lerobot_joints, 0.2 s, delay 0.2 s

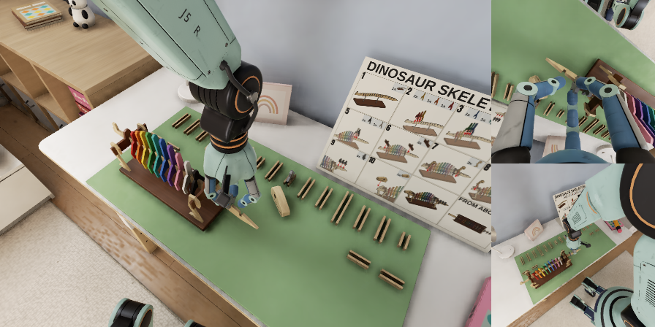R joints 20 17 121 3 34 -95, 342 -143 134, -6 -2 -100, 29 96 -4, 18, tips 0 -22 147, 13 7 148, -12 6 147. Torso joints 168. Base. Camera 69 -253 600, 60 18 -78, 29 -96 0
{"j1.pos": 20.0, "j2.pos": 17.5, "j3.pos": 121.2, "j4.pos": 2.8, "j5.pos": 33.8, "j6.pos": -95.0, "grip.pos": 12, "thumb_x.pos": 0.0, "thumb_y.pos": -22.3, "thumb_z.pos": 146.5, "index_x.pos": 13.1, "index_y.pos": 6.5, "index_z.pos": 148.0, "middle_x.pos": -12.4, "middle_y.pos": 5.8, "middle_z.pos": 147.2, "t1.pos": 167.9, "forward.pos": 0.0, "left.pos": 0.0, "turn_left.pos": 0.0}

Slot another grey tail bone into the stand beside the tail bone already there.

{"j1.pos": 19.8, "j2.pos": 19.5, "j3.pos": 121.4, "j4.pos": 2.9, "j5.pos": 31.5, "j6.pos": -95.1, "grip.pos": 2, "thumb_x.pos": 0.0, "thumb_y.pos": -22.5, "thumb_z.pos": 147.2, "index_x.pos": 9.8, "index_y.pos": 6.1, "index_z.pos": 146.6, "middle_x.pos": -8.3, "middle_y.pos": 4.6, "middle_z.pos": 145.7, "t1.pos": 167.9, "forward.pos": 0.0, "left.pos": 0.0, "turn_left.pos": 0.0}
